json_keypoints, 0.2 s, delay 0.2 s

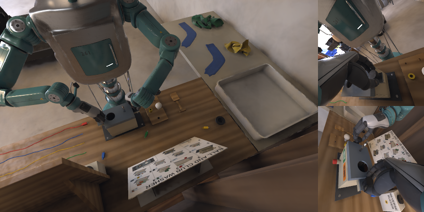R 417 -100 172, -1 -1 -100, 69 72 -1, 27, tips 14 25 125, 24 67 126, 5 67 125. L 421 100 171, 0 1 -100, 90 44 0, 28, tips 14 -26 124, 24 -69 125, 7 -69 126. Base. Camera 852 53 863, -47 21 -86, 40 92 0
{"right": {"points": [418.2, -98.8, 291.6, 401.0, -116.8, 171.8, 433.5, -82.7, 171.3], "thumb": [14.0, 25.0, 124.5], "index": [24.3, 67.0, 125.7], "middle": [5.4, 67.3, 125.3]}, "left": {"points": [420.5, 99.3, 291.3, 442.1, 110.6, 171.4, 399.2, 89.4, 171.2], "thumb": [14.5, -25.9, 124.2], "index": [24.2, -68.6, 125.0], "middle": [6.7, -69.0, 125.5]}, "base": [0.0, 0.0, 0.000]}

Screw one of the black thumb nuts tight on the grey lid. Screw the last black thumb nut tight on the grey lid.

{"right": {"points": [418.9, -99.1, 292.3, 419.5, -129.6, 172.4, 418.8, -70.0, 172.1], "thumb": [15.2, 19.9, 124.5], "index": [24.3, 74.0, 125.7], "middle": [6.6, 74.0, 125.3]}, "left": {"points": [420.9, 99.9, 292.4, 430.8, 127.9, 172.4, 411.2, 71.8, 172.4], "thumb": [14.5, -19.9, 124.2], "index": [24.2, -74.6, 125.0], "middle": [6.7, -73.9, 124.9]}, "base": [-0.1, -0.1, 0.000]}
